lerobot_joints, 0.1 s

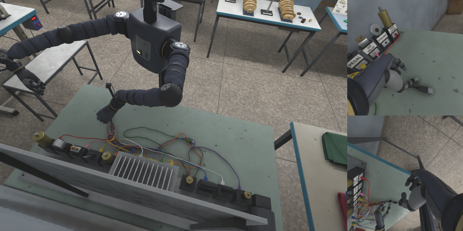R joints 86 29 -81 28 -66 99 -102, 656 -242 154, -24 91 -34, 9 -33 -94, 10, tips 18 29 107, 18 65 108, 6 43 74, -10 41 66, -22 40 59. L joints 101 36 -126 117 35 -41 111, 504 53 38, -4 -32 -95, -99 14 -1, 21, tips 15 -22 124, 16 -72 125, 6 -43 74, -10 -40 66, -21 -39 60. Torso joints 653. Base. Camera 684 677 862, -46 -34 -82, -65 76 5
{"right_j1.pos": 86.5, "right_j2.pos": 28.7, "right_j3.pos": -81.1, "right_j4.pos": 28.5, "right_j5.pos": -65.5, "right_j6.pos": 98.6, "right_j7.pos": -102.5, "right_grip.pos": 11, "right_thumb_x.pos": 17.7, "right_thumb_y.pos": 28.6, "right_thumb_z.pos": 106.7, "right_index_x.pos": 17.9, "right_index_y.pos": 65.0, "right_index_z.pos": 107.9, "right_middle_x.pos": 6.0, "right_middle_y.pos": 43.2, "right_middle_z.pos": 74.2, "right_ring_x.pos": -10.1, "right_ring_y.pos": 40.5, "right_ring_z.pos": 65.8, "right_little_x.pos": -21.7, "right_little_y.pos": 39.6, "right_little_z.pos": 59.4, "left_j1.pos": 101.1, "left_j2.pos": 35.7, "left_j3.pos": -126.0, "left_j4.pos": 117.2, "left_j5.pos": 35.5, "left_j6.pos": -40.8, "left_j7.pos": 111.0, "left_grip.pos": 21, "left_thumb_x.pos": 15.5, "left_thumb_y.pos": -22.0, "left_thumb_z.pos": 123.9, "left_index_x.pos": 15.5, "left_index_y.pos": -71.7, "left_index_z.pos": 125.4, "left_middle_x.pos": 6.1, "left_middle_y.pos": -43.3, "left_middle_z.pos": 74.0, "left_ring_x.pos": -10.2, "left_ring_y.pos": -40.4, "left_ring_z.pos": 66.1, "left_little_x.pos": -21.1, "left_little_y.pos": -38.8, "left_little_z.pos": 59.7, "t1.pos": 652.7, "forward.pos": 0.0, "left.pos": 0.0, "turn_left.pos": 0.0}

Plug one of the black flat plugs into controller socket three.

{"right_j1.pos": 86.4, "right_j2.pos": 28.7, "right_j3.pos": -81.1, "right_j4.pos": 28.4, "right_j5.pos": -65.5, "right_j6.pos": 98.7, "right_j7.pos": -102.5, "right_grip.pos": 11, "right_thumb_x.pos": 17.4, "right_thumb_y.pos": 28.3, "right_thumb_z.pos": 106.1, "right_index_x.pos": 17.9, "right_index_y.pos": 65.6, "right_index_z.pos": 107.9, "right_middle_x.pos": 5.9, "right_middle_y.pos": 43.5, "right_middle_z.pos": 73.9, "right_ring_x.pos": -10.0, "right_ring_y.pos": 40.5, "right_ring_z.pos": 65.9, "right_little_x.pos": -21.6, "right_little_y.pos": 39.6, "right_little_z.pos": 59.5, "left_j1.pos": 100.7, "left_j2.pos": 35.8, "left_j3.pos": -125.9, "left_j4.pos": 117.3, "left_j5.pos": 35.0, "left_j6.pos": -41.0, "left_j7.pos": 111.2, "left_grip.pos": 21, "left_thumb_x.pos": 15.5, "left_thumb_y.pos": -21.9, "left_thumb_z.pos": 123.9, "left_index_x.pos": 15.4, "left_index_y.pos": -71.8, "left_index_z.pos": 125.4, "left_middle_x.pos": 5.7, "left_middle_y.pos": -43.6, "left_middle_z.pos": 73.6, "left_ring_x.pos": -10.2, "left_ring_y.pos": -40.4, "left_ring_z.pos": 66.1, "left_little_x.pos": -21.2, "left_little_y.pos": -39.3, "left_little_z.pos": 59.3, "t1.pos": 652.7, "forward.pos": 0.0, "left.pos": 0.0, "turn_left.pos": 0.0}
